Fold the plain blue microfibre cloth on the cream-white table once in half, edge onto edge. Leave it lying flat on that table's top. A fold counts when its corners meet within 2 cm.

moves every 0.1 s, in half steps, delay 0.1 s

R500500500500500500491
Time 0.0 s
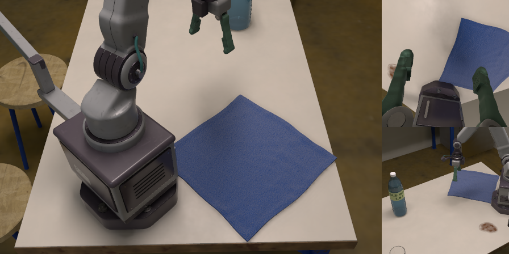C549 R504661457500600501571500429100

R507508501500514500500
R516522501498534501478
R527538500498552501500
R536548500499566498482
R543558501499576498500
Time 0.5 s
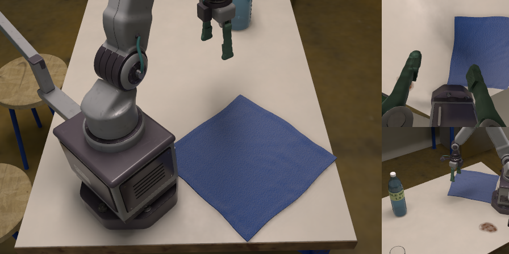C549 R507665457499600500552500415077

R547568501500580500480
R548574503502584499500
R546574502501586497490
R538572501499582498500
R530566501499576498500
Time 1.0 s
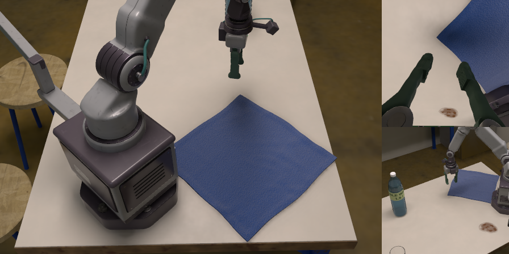C549 R520684458499600500478500403042

R521554501501568497500
R511542499501558497500
R504528500500538500500
R501510502500516500500
hold
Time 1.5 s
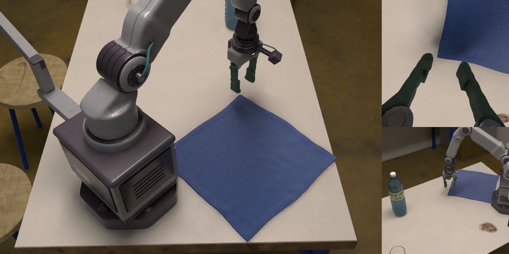C549 R525698458500600500428499431042

hold
R500502500
R501514502
R500528504502498499500
R500542504502496499500
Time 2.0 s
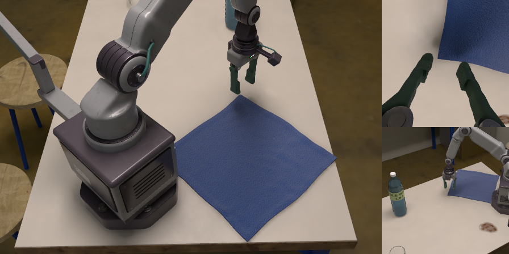C549 R525701458500600500427500432042

R500548504500496500500
R499544503500496500500
R501534502
R501522502500498500500
R500512500500498500500
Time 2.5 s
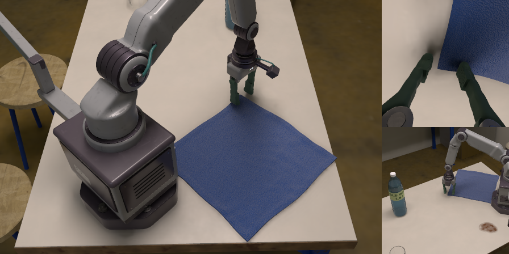C549 R525711459500600500429500430042

R500506500
hold
hold
R500504500
R500506500
R500506500
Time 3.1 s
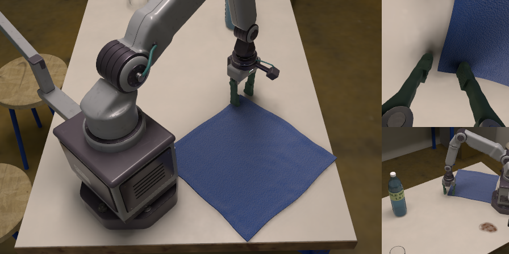C549 R525713459500600500430500429042

hold
hold
R496504496502500499490
R492504493502500499480
R491504491
R495504494499500498490
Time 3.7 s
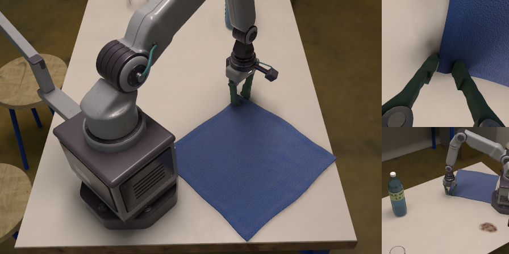C549 R524713458500600500430500429022

R492504493499500498490
R492502493502500499492
R492502493500500500494
R494502492500500500495
R496502496
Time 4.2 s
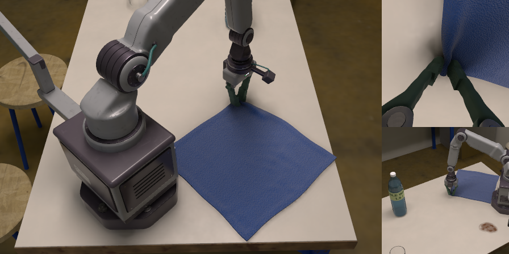C549 R522713456500600500430500429008

hold
hold
R498496510
R500490522
R503490537
R503490546
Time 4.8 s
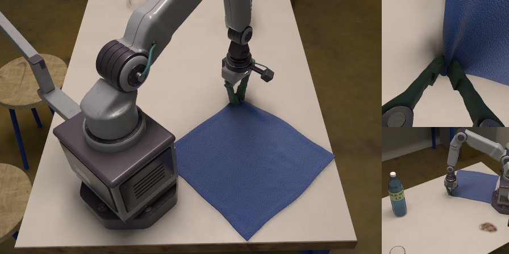C549 R521712458500600500430500429007

R504490556
R503492564
R503494568
R503494568
R504496567
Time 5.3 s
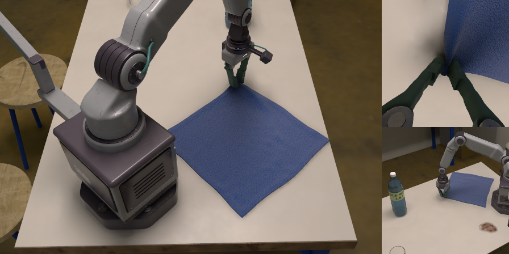C549 R522710474500600500430500429007

R504498567
R503498564
R503498555
R502500544
R503500532
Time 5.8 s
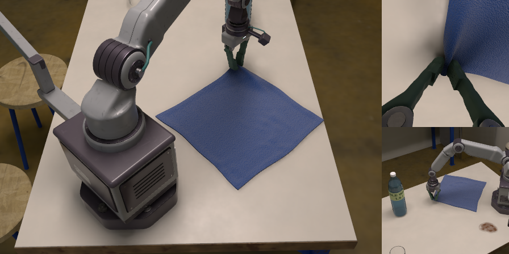C549 R523709490500600500430500429007

R502500517
hold
hold
R500498500
hold
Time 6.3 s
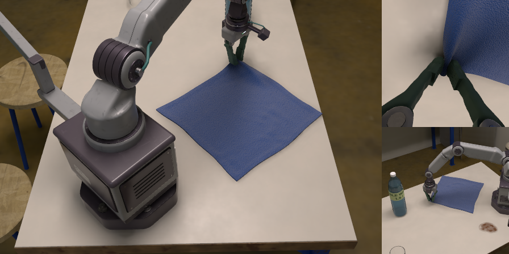C549 R523709495500600500430500429007

hold
hold
R492478493
R481452485500502500500
R471436477
R463428471498502501500
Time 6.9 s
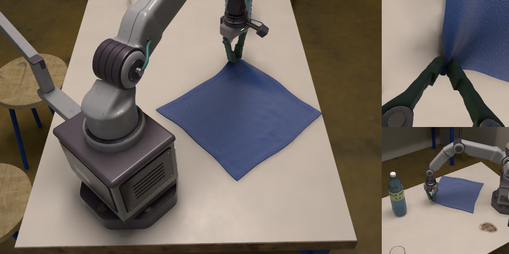C549 R521704494500600501429501429007

R455424464498504501500
R447426457
R439436450498504501500
R432450444
R426474441498504501500
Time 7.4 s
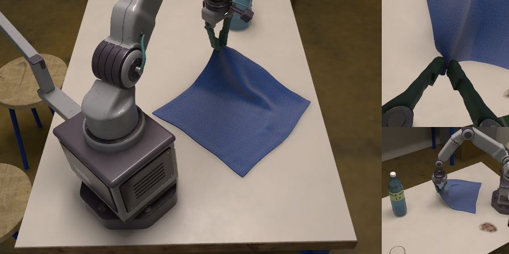C549 R508684483501600501427501431007

R422498438
R425524439498502501500
R429546444498504501500
R436562452499504503500
R445570456
